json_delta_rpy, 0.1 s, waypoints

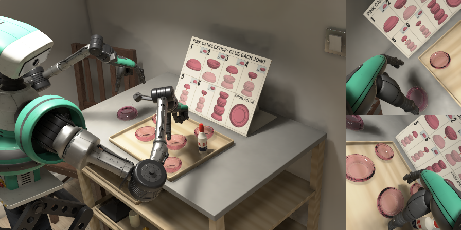R 512 -185 923, 0 0 -100, 87 50 0, 96, tips 15 -12 123, 23 106 124, 6 106 125, -10 40 66, -21 39 59. L 543 101 1003, 0 0 -100, -98 18 0, 96, tips 16 12 123, 24 -106 124, 6 -106 126, -10 -41 66, -22 -39 59. Base. Camera -416 -1325 1821, 55 67 -50, 74 -67 -9

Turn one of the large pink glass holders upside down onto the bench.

{"right": {"position": {"x": -0.7, "y": -0.3, "z": -10.4}, "rotation": {"roll": -0.1, "pitch": -0.2, "yaw": -0.5}, "thumb": {"thumb_x": -0.1, "thumb_y": 0.3, "thumb_z": 0.1}, "index": {"index_x": -0.6, "index_y": 0.1, "index_z": 0.0}, "middle": {"middle_x": -0.5, "middle_y": 0.0, "middle_z": 0.0}, "ring": {"ring_x": -0.1, "ring_y": 0.2, "ring_z": 0.0}, "little": {"little_x": 0.5, "little_y": 0.2, "little_z": 0.8}}, "left": {"position": {"x": 0.2, "y": 0.2, "z": -0.3}, "rotation": {"roll": -0.1, "pitch": 0.2, "yaw": -0.7}, "thumb": {"thumb_x": -0.9, "thumb_y": -0.7, "thumb_z": 0.2}, "index": {"index_x": 0.0, "index_y": -0.2, "index_z": 0.0}, "middle": {"middle_x": 0.0, "middle_y": 0.5, "middle_z": 0.0}, "ring": {"ring_x": 0.0, "ring_y": 0.0, "ring_z": 0.2}, "little": {"little_x": 0.7, "little_y": 0.2, "little_z": -1.8}}, "base": {"forward": -0.2, "left": -0.2, "turn_left": 0.0}}
